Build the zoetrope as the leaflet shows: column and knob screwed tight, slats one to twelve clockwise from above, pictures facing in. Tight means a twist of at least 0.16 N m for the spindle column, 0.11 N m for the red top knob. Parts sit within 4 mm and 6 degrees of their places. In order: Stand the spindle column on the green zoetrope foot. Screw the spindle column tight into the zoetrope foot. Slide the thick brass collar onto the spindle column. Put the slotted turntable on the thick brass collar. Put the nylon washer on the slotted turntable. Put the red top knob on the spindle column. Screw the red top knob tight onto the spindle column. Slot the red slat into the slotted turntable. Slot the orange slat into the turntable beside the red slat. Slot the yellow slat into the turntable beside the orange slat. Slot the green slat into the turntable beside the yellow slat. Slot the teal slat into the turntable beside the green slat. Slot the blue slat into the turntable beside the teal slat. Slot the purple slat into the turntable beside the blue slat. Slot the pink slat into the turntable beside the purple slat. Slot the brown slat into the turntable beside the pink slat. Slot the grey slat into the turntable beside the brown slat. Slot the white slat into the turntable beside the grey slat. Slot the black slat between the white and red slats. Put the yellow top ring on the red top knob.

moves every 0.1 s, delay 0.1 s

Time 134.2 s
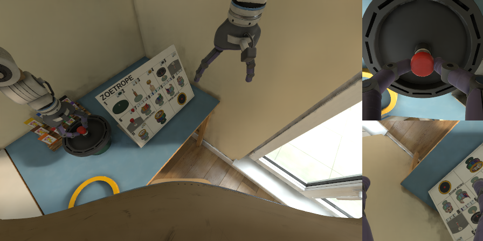C560 R528571323501600500400501500126t500426646i500574647e573496293 L398627311500600500554500584021t500519645i500481646e370532274

L501498500500514500500
L501498500501515500500
L501498500501514500500
L501498499501512500500
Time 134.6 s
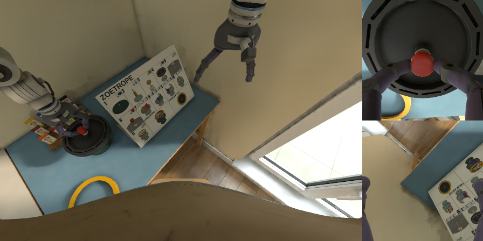C560 R528571323501600500400501500126t500426646i500574647e573496293 L398627311500600500570500571021t500519645i500481646e370532274

L501498500500509500500
L501498500500507500500
L501498499500506500500
L501498499501505500500
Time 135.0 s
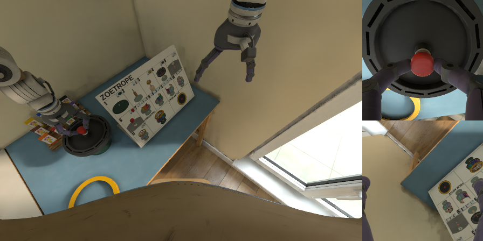C560 R528571323501600500400501500126t500426646i500574647e573496293 L398627311500600500578500562021t500519645i500481646e370532274

L501498499501505500500
L501497499500505500500
L501498500500505500500
L501498500500505500500
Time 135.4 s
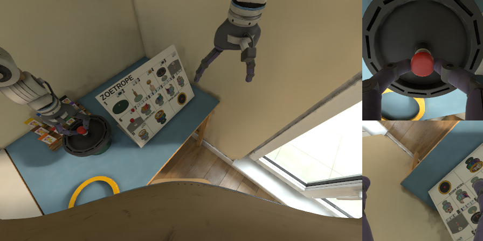C560 R528571323501600500400501500126t500426646i500574647e573496293 L398627311500600500582500557021t500519645i500481646e370532274

L501498499500499500500
hold
hold
hold
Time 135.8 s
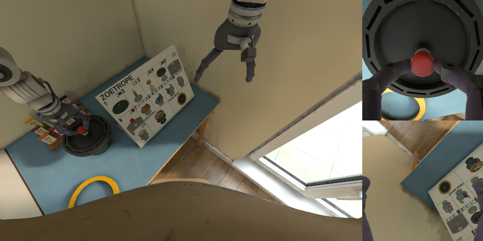C560 R528571323501600500400501500126t500426646i500574647e573496293 L398627311500600500582500557022t500519645i500481646e370532274

hold
L501497499t500477489i500534482
Lt500493498i500511497
Lt500501500i500499500
L501495499t500503500i500497500
L501486498t500505500i500495500
L500478498500498500500t500496499i500508498
L497479497501489501500t500481493i500528489
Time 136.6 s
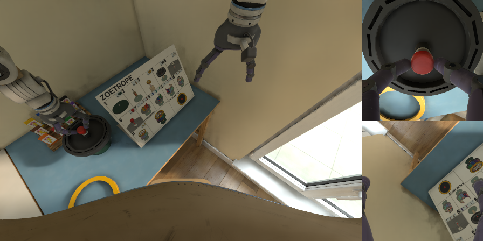C560 R528571323501600500400501500126t500426646i500574647e573496293 L398625311500600500582500557029t500523645i500478646e369531273

L494485496501479502500t500469486i500542477
L490491495502465503500t500503502i500497502
L488494495502455504500t500509505i500486507
L486496494501449505500i500486507e501494501
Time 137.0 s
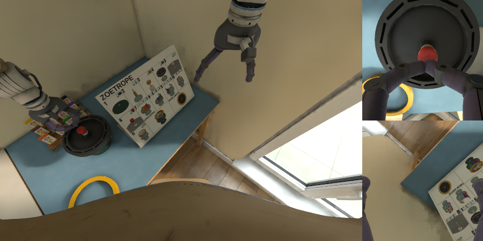C560 R528571323501600500400501500126t500426646i500574647e573496293 L396618310497600502561500579000t500509641i500497640e367529270

L485496495500446506500t500503502e504492506
L484495495500444506500e507490508
L485496494499445506500e506492508
L485495494497444506500e508490510
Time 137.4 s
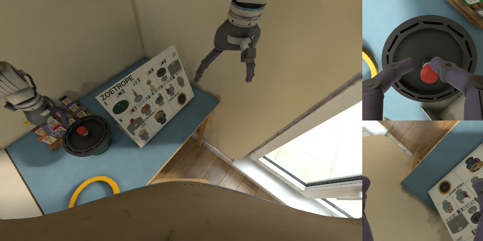C560 R528571323500600500400500500126t500426646i500574647e573497293 L389617308490599498489501599017t500518646i500483647e368526270

L485495495496445505500e507495510
L484495496496445504500e507498509
L483496497495444503500e507497509
L484496499495445502500e507499509
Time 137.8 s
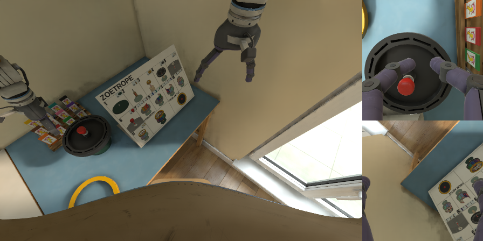C560 R528571323501600500400501500126t500426646i500574647e573496293 L382616306491598484420502560018t500518646i500483647e370524273

L485496502495446501500
L485497502494446500500
L484496503494444498500e506507509
L485495506495445497500
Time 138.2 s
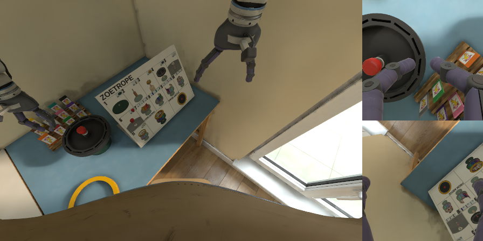C560 R528571323501600500400501500126t500426646i500574647e573496293 L375615307507596474401503484018t500518646i500483647e372525276

L485494508496445497500e504509506
L485495507497445496500e499511499
L485495507498446496500e492508489
L486496506499445495500e482508476
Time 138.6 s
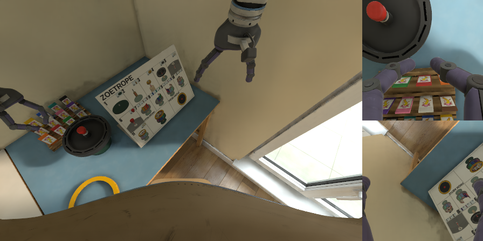C560 R528572323500600500400500500126t500426646i500574647e573497293 L369614310531594483444504417018t500518646i500483647e372529276

L487497506500446494500e476511464
L487497506501445494500e473511450
L488497507502446495500
L490493508503451496500
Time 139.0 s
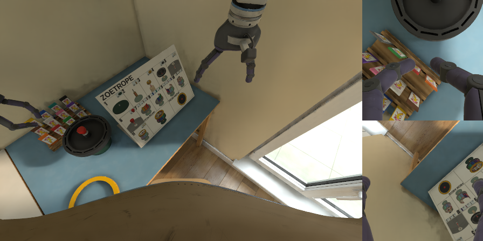C560 R529571323501600500400501500126t500426646i500574647e573497293 L362613314541591512521503402018t500518646i500483647e363532261

L492493507504457496500
L495495505504468497500
L497497503503478498500
L499498501502488500500
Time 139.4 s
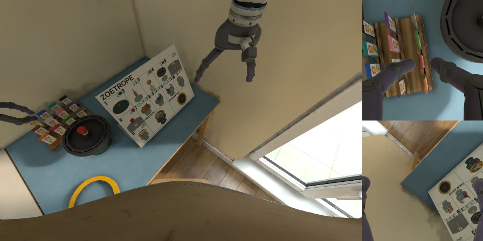C560 R529571323500600500400500500126t500426646i500574647e573497293 L358612318530588538574504433018t500518646i500483647e357535242

L501497500501496500500
hold
hold
L501499499
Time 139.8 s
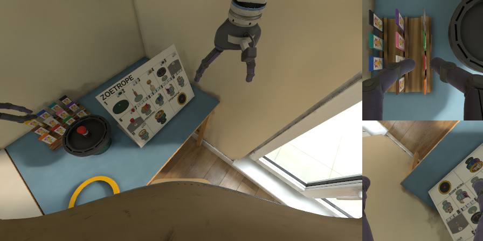C560 R529571323501600500400501500126t500426646i500574647e573497293 L358611319526587542581504441018t500518646i500483647e356536239

R501504498e497505500 L501505499e500506504
R501513498e497513501 L501513499e500515504
R501520499e498521502 L501520499e500522503
R501524499e498524503 L501523499e500524503
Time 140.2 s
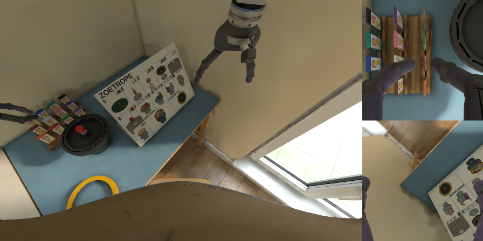C560 R529572323501600500400501500126t500426646i500574647e573495293 L357612319527587542580504441018t500518646i500483647e356535239

R502525499e499525503 L501524499e500525503
R502522498e498523502 L501521499e500524502
R501514498e497518500 L501514499e500521501
R501506498 Le500513503
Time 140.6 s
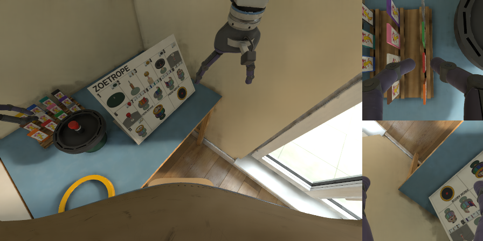C560 R529572322501600500400501500126t500426646i500574647e574496293 L357613318527587542580504441018t500518646i500483647e356535239

hold
hold
hold
hold
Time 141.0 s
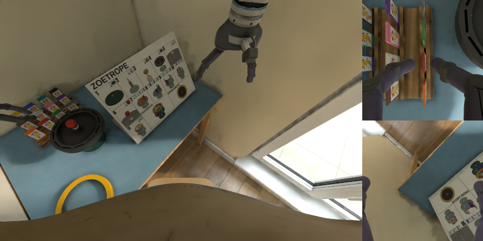C560 R529571322500600500400500500126t500426646i500574647e574496293 L357611318527587542580504441018t500518646i500483647e356536238

L502511500500499501500
L503523502
L503527502
L501524500t500495500i500505500
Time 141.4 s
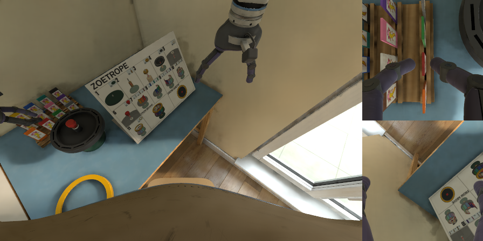C560 R529571322500600500400500500126t500426646i500574647e573496293 L358618319526587542581504441018t500518646i500483647e357537240

L501518499
L501513498t500495500i500505500
L501506499t500495500i500505500
L501502499t500495500i500505500
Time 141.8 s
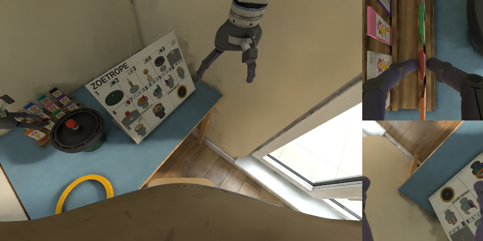C560 R529571322501600500400501500126t500426646i500574647e574496293 L358626319526587542581504441007t500512646i500488647e357539242

Lt500495500i500506500
Lt500497500i500503500
Lt500496498i500507497
Lt500492496i500514493
L501497499t500489494i500518490
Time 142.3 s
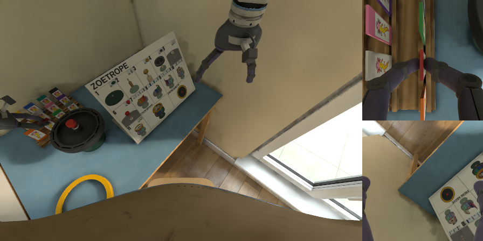C560 R529571322501600500400501500126t500426646i500574647e573496293 L358626319526587542581504441000t500508646i500491647e357540242

L502487499t500489494
L503474499t500488494i500518491
L506460501499503500500
L511451503499508500500
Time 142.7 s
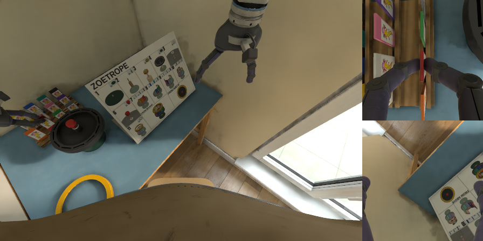C560 R529571322501600500400501500126t500426646i500574647e574496293 L358620319525587542581505441000t500507646i500492646e357538240

L524452507500517500500
L536457510500525500500
L545465512499531499500
L551469514499534499500e514489551
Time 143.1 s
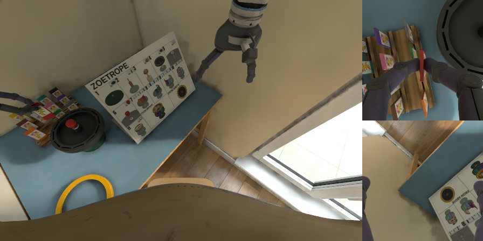C560 R529571322501600500400501500126t500426646i500574647e573496293 L369601322535587534562505422000t500507646i500492646e357536245

L552472515499535499500e520475553
L548473514499533500500e525468552
L541478512499529501500e528470547
L534489509500523500500e528476538
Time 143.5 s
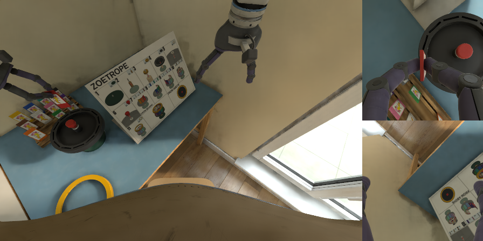C560 R529571322501600500400501500126t500426646i500574647e574496292 L389591328547587512518504402000t500507646i500492646e364528264

L525506506500517500500e521488527
L518520503500512500500e514499519
L511525500500506500500e506506510
L505522499
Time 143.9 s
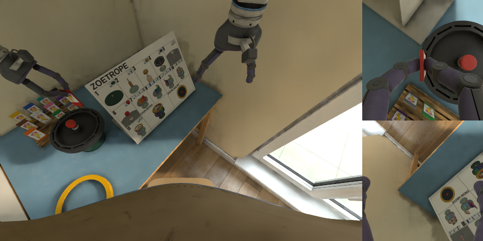C560 R528571322501600500400501500126t500426646i500574647e573496292 L399595331548587501496503400000t500507646i500492646e372522275

L502511499
L501503499
hold
hold
hold
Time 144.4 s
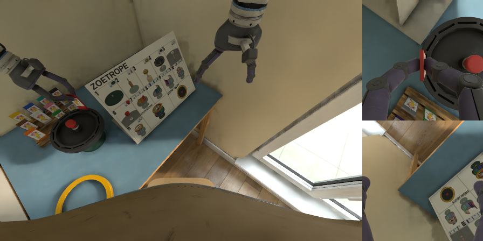C560 R528571322500600500400500500126t500426646i500574647e573496292 L399600331549587501495504400000t500507646i500492646e373524276

L502498497501501500500
L502498496501503499500
L502500497
L502503498
L501504499
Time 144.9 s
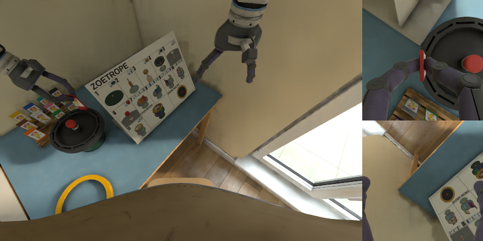C560 R528571322501600500400501500126t500426646i500574647e573496292 L399600330549587500493505400000t500507646i500492646e372524276

L500504499
L501503498
L501503498
L501503498
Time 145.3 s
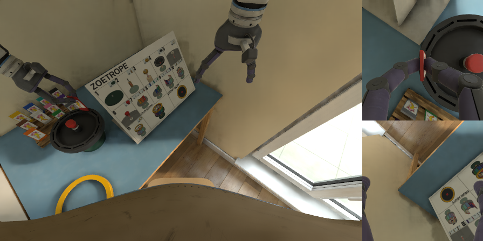C560 R528571322501600500400501500126t500426646i500574647e573496292 L399602330549587500493505400000t500507646i500492646e372526276

L502503498
L502503498
L501503498
L501502498
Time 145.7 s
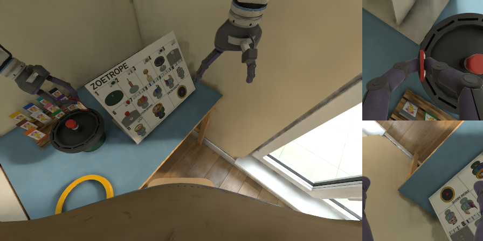C560 R528571322501600500400501500126t500426646i500574647e573496292 L399604330550587500493505400000t500507646i500492646e372527276

hold
hold
hold
L497498499500494500500
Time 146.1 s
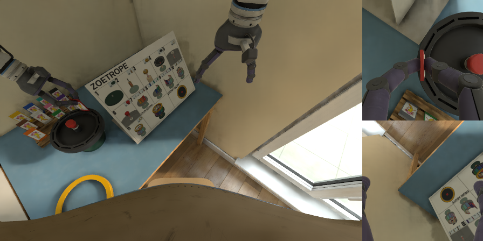C560 R528571322501600500400501500126t500426646i500574647e573496292 L399605330550587500493505400000t500507646i500492646e372527276

L493498498500488500500
L490498497500484500500
L489498497501481500500
L488498496501480500500
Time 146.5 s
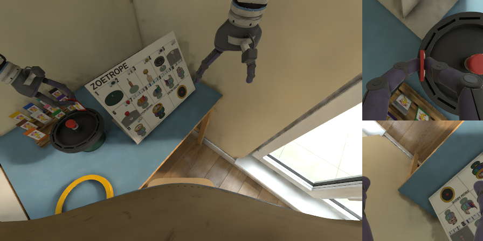C560 R528571322501600500400501500126t500426646i500574647e573496292 L396605330549587509511504401000t500507646i500492646e368529271

L488498495500481500500t500491496i500513494
L490498494500483500500t500497499i500505498
L494498495500487500500t500501500i500499500
L497498496500492500500t500503500i500497500
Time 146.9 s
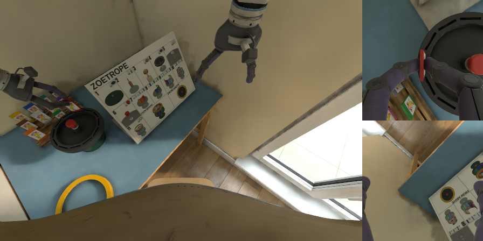C560 R528571322500600500400500500126t500426646i500574647e573496292 L391605329544587522536505407000t500508646i500492647e362531260

Lt500505500i500496500
Lt500509500i500492500
Lt500507500
Li500496500
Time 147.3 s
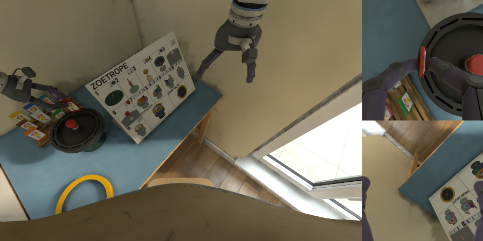C560 R528571322501600500400501500126t500426646i500574647e573496292 L390605328543587524541505409013t500516646i500486647e361532257

hold
hold
hold
L501486499
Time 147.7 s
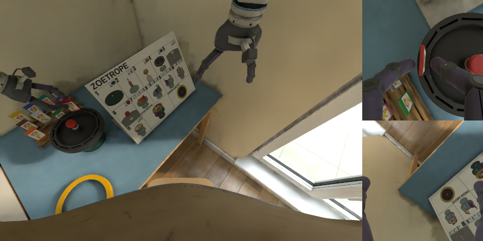C560 R528571322501600500400501500126t500426646i500574647e573496292 L390605328543587524541505409018t500518646i500483647e361532257

L500473498
L496466496499498502500
L490469493499496503500
L479484488497492505500
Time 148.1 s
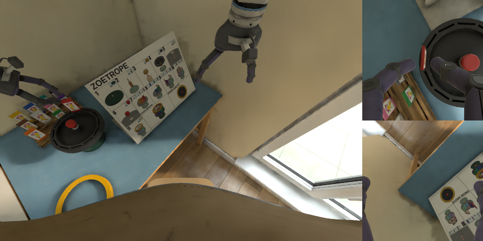C560 R528571322501600500400501500126t500426646i500574647e573496292 L389595328542588524542505409018t500518646i500483647e361529256

L470503484496488506500
L462519481495485508500
L458529477494484509500
L457534476493483509500
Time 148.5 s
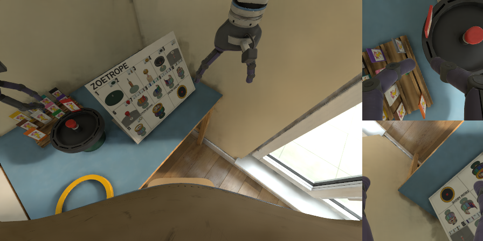C560 R528571322501600500400501500126t500426646i500574647e573496293 L374598321529592526557505418018t500518646i500483647e359530251

L457534475492482509500
L461529479493484508500
L466525482494487507500
L474520485495490505500
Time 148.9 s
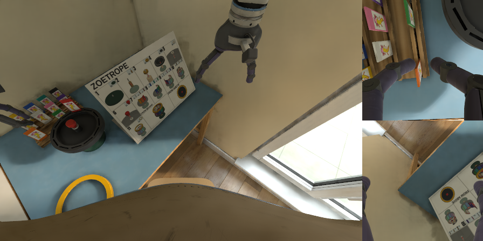C560 R529571322500600500400500500126t500426646i500574647e574496293 L356612312513597520575504434018t500518646i500483647e358533247

L484512489497493504500
Re496501501 L492505494e501497504
L499500498499499501500
hold
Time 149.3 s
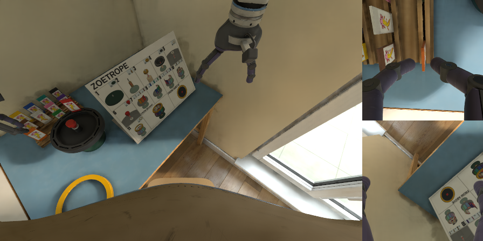C560 R529571322501600500400501500126t500426646i500574647e574496293 L350618308507598517580504440018t500518646i500483647e358534247

hold
L501505498
L500512498
L500513498501499500500
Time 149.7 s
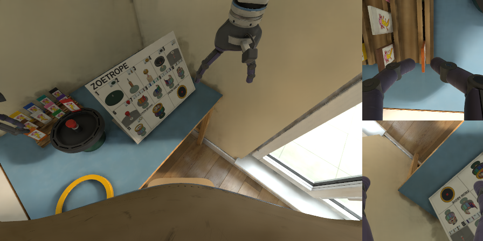C560 R529571322501600500400501500126t500426646i500574647e573496293 L350620308507598516580504440018t500518646i500483647e358534247

L501511498t500495500i500505500
L501508498
L501506499t500495500i500505500
L501504499t500495500i500505500
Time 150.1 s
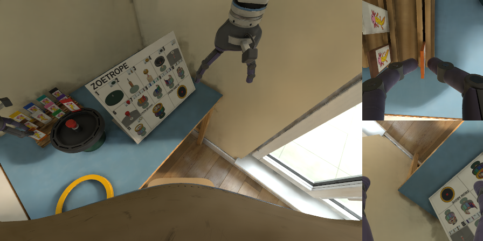C560 R529571322501600500400501500126t500426646i500574647e574496293 L349625308507598517580504441010t500514646i500487647e358535248

Lt500495500i500505500
L501500499t500495500i500505500
Lt500495500i500506500
Lt500497498i500507497
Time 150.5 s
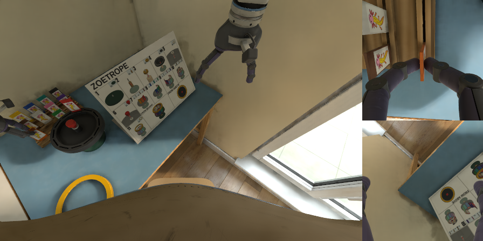C560 R529571322501600500400501500126t500426646i500574647e574496293 L349626308507598517580505441001t500509646i500491647e358535248

Lt500493496i500514493
L501496499t500489494i500519489
L502485499i500516491
L503471499500501500500t500488495i500517492
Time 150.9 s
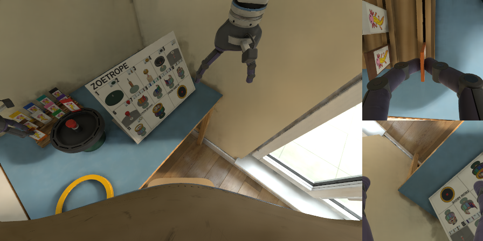C560 R529571322501600500400501500126t500426646i500574647e574496293 L349625308507598517580505441000t500508646i500493646e358535248

L508456502500504500500
L516446506499509500500
L529446511499517500500
L540451515499523500500
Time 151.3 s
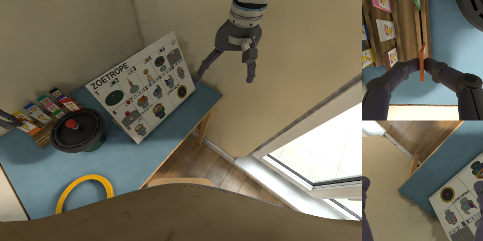C560 R529571322501600500400501500126t500426646i500574647e574496293 L354607310509598517575505433000t500507646i500492647e358532247

L546456517499527500500
L549457519500529500500
L549458519499530500500
L550458520499531500500e528457533
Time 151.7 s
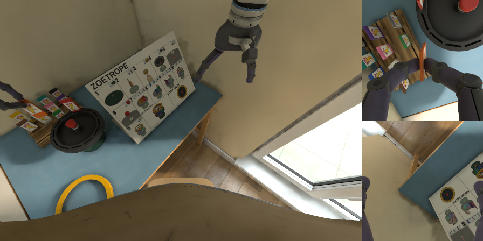C560 R529571322501600500400501500126t500426646i500574647e573496293 L373589318514598512544505410000t500507646i500492647e362521255

L551458521500531500500e535453533
L548463520500529499500e538459531
L543474518500526499500e535472529
L537490515500522499500
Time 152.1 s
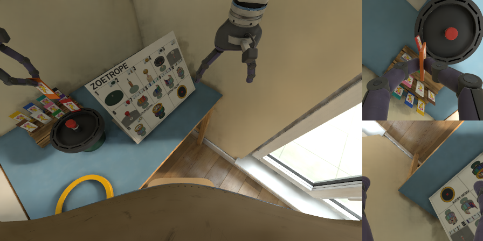C560 R528571322501600500400501500126t500426646i500574647e573496292 L393574326517598505502505400000t500507646i500492647e374503267

L526515509500516499500
L517536505500511500500
L508548501
L503548498
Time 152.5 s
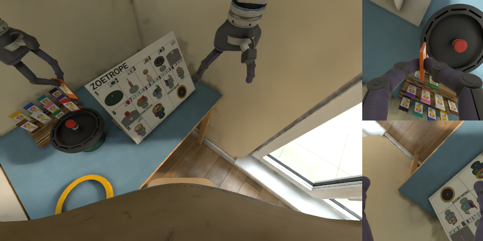C560 R528571322501600500400501500126t500426646i500574647e573496292 L402583330517598500481504402000t500507646i500492647e381503276

L501541496501500499500
L501529497e494523505
L500515499
hold
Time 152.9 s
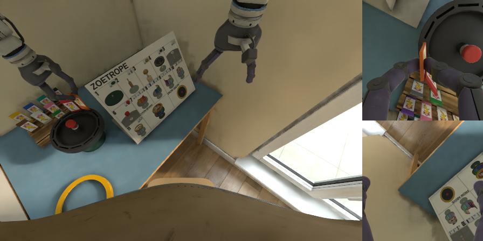C560 R528571322501600500400501500126t500426646i500574647e573496292 L402599330518598500480504402000t500507646i500492647e378513278

hold
hold
hold
L500499498502499499500
L499501498
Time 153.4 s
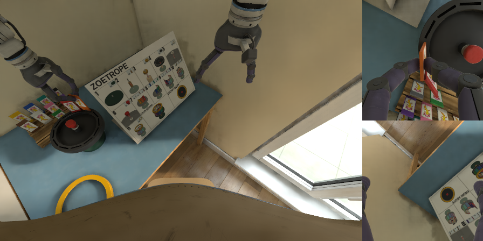C560 R528571322501600500400501500126t500426646i500574647e573496292 L402599330519598501480505402000t500507646i500492647e376515277

L499502498501499499500
L500503498
L501504499
L501504499
